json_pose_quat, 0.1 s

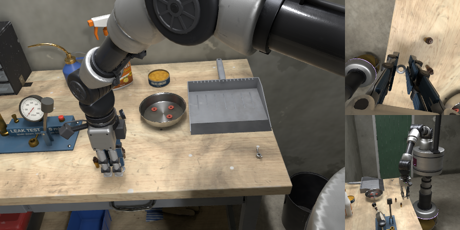R 374 499 57, 0 2 -100, 100 1 0, 24. Camera -144 309 657, 76 4 -65, 0 -100 -7
{"arm": {"position": [0.374, 0.499, 0.057], "rotation": [0.007, -0.704, -0.710, -0.009], "gripper": 0.024}}

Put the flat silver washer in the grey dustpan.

{"arm": {"position": [0.373, 0.499, 0.066], "gripper": 0.022}}
